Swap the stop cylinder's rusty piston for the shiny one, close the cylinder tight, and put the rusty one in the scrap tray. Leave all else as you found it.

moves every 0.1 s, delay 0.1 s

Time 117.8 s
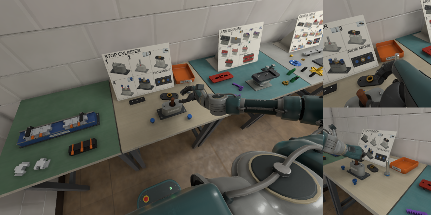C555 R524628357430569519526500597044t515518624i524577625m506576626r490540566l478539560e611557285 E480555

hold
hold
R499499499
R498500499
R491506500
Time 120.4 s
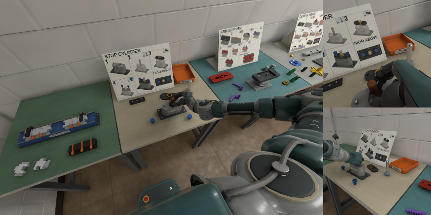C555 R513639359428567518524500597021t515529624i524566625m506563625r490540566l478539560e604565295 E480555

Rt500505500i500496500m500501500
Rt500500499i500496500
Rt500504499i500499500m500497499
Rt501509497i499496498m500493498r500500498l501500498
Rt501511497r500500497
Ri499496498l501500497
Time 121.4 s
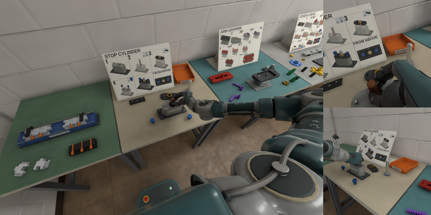C555 R513639359428567518524500597014t515532624i524562625m506561625r490540562l479539556e604565295 E480555

R499497499t501511497l500500498
Rr500501497l500500498
Rt502511497m500493497l500501498
Rt502513496i499494498
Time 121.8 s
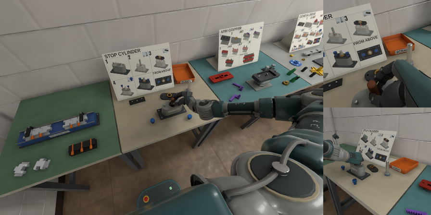C555 R513639359428567518524500597014t514532624i523562625m506561626r491540558l479539553e604565294 E480555

Rm500492497r499501498
Rl500501499
R500497499r499501499
R500492499m500493497r500502499l500501499
R499485498
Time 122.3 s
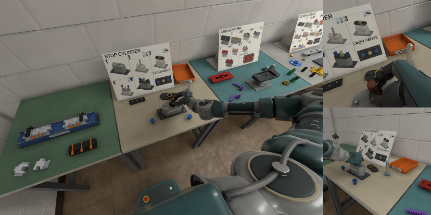C555 R513639359428567518524500597014t514532624i523562625m506560625r490541556l478541551e604565294 E480555

R499477498
R500471498
R500467499
R500467499
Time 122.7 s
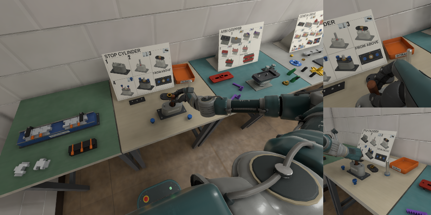C555 R513631359428567518524500597014t514532624i523562625m506560625r490543556l478541551e606562292 E480555

R499471499500499501500
R499476499
R499486499
hold
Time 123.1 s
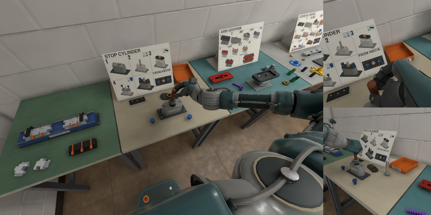C555 R513620359428567517523500597014t514532624i523562625m506560625r490543556l478541551e609558289 E480555

hold
R503490501500502500500
R510482505500503499500
R524484515500505499500
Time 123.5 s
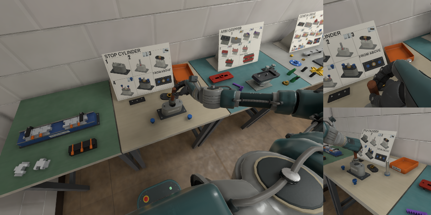C555 R514618359428567518524500597014t514532624i523562625m506560625r490543556l478541551e609557288 E480555

R537495524500507498500
R543508529500508498500
R543518529500508498500
R539527526499508499500
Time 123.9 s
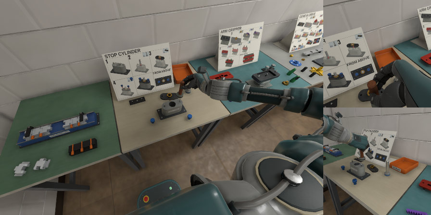C555 R524615367431568523531500595014t515532624i523562625m506560625r490543556l478541551e612555284 E480555

R535533523499508498500
R528540519500508498500
R522543514500508498500
R513539507500506499500e490513516
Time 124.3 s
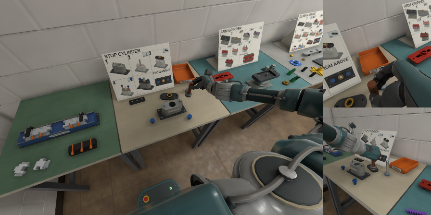C555 R541629379435570530542500591014t514532624i523562625m506560625r490543556l478541551e610558287 E480555

R506529502500504499500
R501519499
R500514498
R500507498500501500500
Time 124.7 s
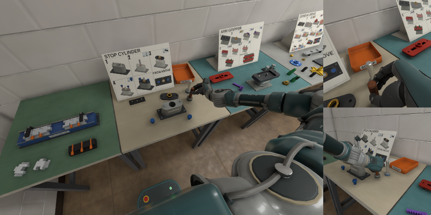C555 R545642382438571533548500588013t514532624i523562625m506560625r490543556l478541551e606562292 E480555

hold
hold
hold
R499501499t502510498i500496499m499495498
